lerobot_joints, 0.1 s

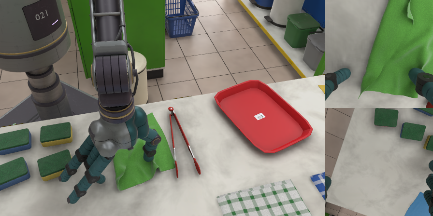R joints 43 26 3 97 -23 46 -96, 522 -663 276, 0 0 -100, 34 94 0, 202, tips 0 -119 232, 37 116 235, 0 116 235, -37 116 235. L joints -21 93 19 44 -44 59 -68, 745 -296 28, -1 -2 -100, 47 88 -2, 125, tips 0 79 231, 37 -164 207, 0 -74 235, -37 -164 207. Torso joints 237. Camera 1102 -658 797, -37 58 -72, 85 53 0
{"right_j1.pos": 42.9, "right_j2.pos": 26.0, "right_j3.pos": 3.0, "right_j4.pos": 97.3, "right_j5.pos": -23.2, "right_j6.pos": 45.6, "right_j7.pos": -95.8, "right_grip.pos": 100, "right_thumb_x.pos": 0.0, "right_thumb_y.pos": -119.1, "right_thumb_z.pos": 232.0, "right_index_x.pos": 36.8, "right_index_y.pos": 116.4, "right_index_z.pos": 234.7, "right_middle_x.pos": 0.0, "right_middle_y.pos": 116.4, "right_middle_z.pos": 234.7, "right_ring_x.pos": -36.8, "right_ring_y.pos": 116.4, "right_ring_z.pos": 234.7, "left_j1.pos": -21.0, "left_j2.pos": 93.4, "left_j3.pos": 19.1, "left_j4.pos": 44.4, "left_j5.pos": -44.0, "left_j6.pos": 59.1, "left_j7.pos": -68.1, "left_grip.pos": 62, "left_thumb_x.pos": 0.0, "left_thumb_y.pos": 79.2, "left_thumb_z.pos": 230.8, "left_index_x.pos": 36.8, "left_index_y.pos": -164.4, "left_index_z.pos": 206.5, "left_middle_x.pos": 0.0, "left_middle_y.pos": -74.1, "left_middle_z.pos": 234.6, "left_ring_x.pos": -36.8, "left_ring_y.pos": -164.0, "left_ring_z.pos": 206.9, "t1.pos": 236.7}

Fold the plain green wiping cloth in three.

{"right_j1.pos": 43.0, "right_j2.pos": 26.0, "right_j3.pos": 3.0, "right_j4.pos": 97.3, "right_j5.pos": -23.2, "right_j6.pos": 45.6, "right_j7.pos": -95.9, "right_grip.pos": 100, "right_thumb_x.pos": 0.0, "right_thumb_y.pos": -119.0, "right_thumb_z.pos": 232.1, "right_index_x.pos": 36.8, "right_index_y.pos": 116.3, "right_index_z.pos": 234.7, "right_middle_x.pos": 0.0, "right_middle_y.pos": 116.3, "right_middle_z.pos": 234.7, "right_ring_x.pos": -36.8, "right_ring_y.pos": 116.3, "right_ring_z.pos": 234.7, "left_j1.pos": -21.4, "left_j2.pos": 93.6, "left_j3.pos": 19.1, "left_j4.pos": 44.2, "left_j5.pos": -43.9, "left_j6.pos": 59.1, "left_j7.pos": -67.8, "left_grip.pos": 59, "left_thumb_x.pos": 0.0, "left_thumb_y.pos": 74.2, "left_thumb_z.pos": 231.8, "left_index_x.pos": 36.9, "left_index_y.pos": -163.8, "left_index_z.pos": 206.6, "left_middle_x.pos": 0.0, "left_middle_y.pos": -72.0, "left_middle_z.pos": 234.5, "left_ring_x.pos": -36.9, "left_ring_y.pos": -164.4, "left_ring_z.pos": 206.6, "t1.pos": 236.7}
